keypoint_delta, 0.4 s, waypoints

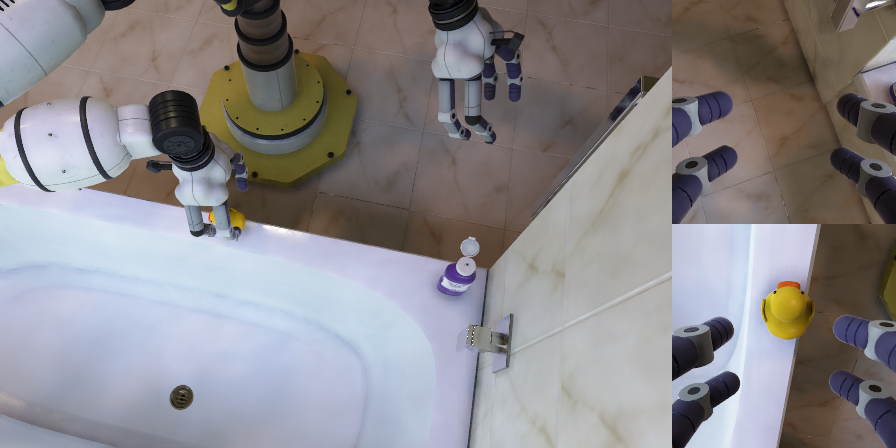R -258 1095 497, 6 100 -1, 6 1 100, 92, tips 30 -59 235, 29 59 235, -29 59 235, -29 -58 234. L 325 937 647, 44 85 -29, -53 -1 -85, 96, tips 29 61 235, 29 -60 235, -29 -60 235, -29 61 235. Camera 1647, 0 92 38, 100 0 0

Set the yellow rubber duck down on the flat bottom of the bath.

R488501504488502500486500509t500500500i500500500m500500500r500500500 L500500500498501496502500504i500500500m500500500r500499500
